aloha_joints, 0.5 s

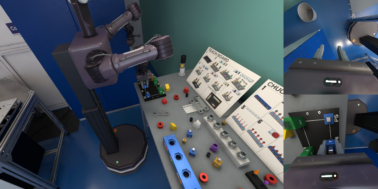R joints 101 8 -111 116 -67 1 105, 319 14 66, 0 0 -100, -100 -3 0, 27. L joints 115 3 106 108 66 19 -48, 323 534 142, -1 0 -100, -43 -90 0, 46. Torso joints 787. Base. Camera 180 -795 707, 10 74 -66, 97 -22 -11
[2.008, 0.054, 1.848, 1.890, 1.143, 0.327, -0.831, 0.41, 1.771, 0.139, -1.945, 2.031, -1.172, 0.021, 1.833, 0.25, 0.787, 0.000, 0.000, 0.000]

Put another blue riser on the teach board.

[2.008, 0.054, 1.848, 1.891, 1.143, 0.327, -0.831, 0.41, 1.753, 0.132, -1.961, 2.016, -1.162, 0.003, 1.824, 0.00, 0.787, 0.000, 0.000, 0.000]
